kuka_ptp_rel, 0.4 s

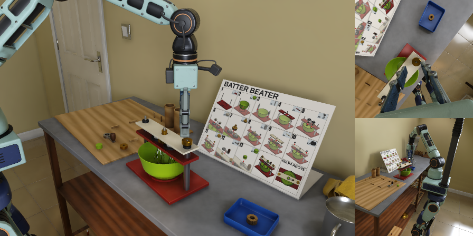R joints 23 40 -31 78 21 68 166, 455 -385 226, 0 0 -100, -67 -74 0, 46. Torso joints 435. Base. Camera -59 -905 559, 63 67 -39, 73 -68 0

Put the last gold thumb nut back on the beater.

PTP_REL {A1 -0.78, A2 -6.98, A3 7.81, A4 8.38, A5 -6.97, A6 -4.34, A7 -33.61}
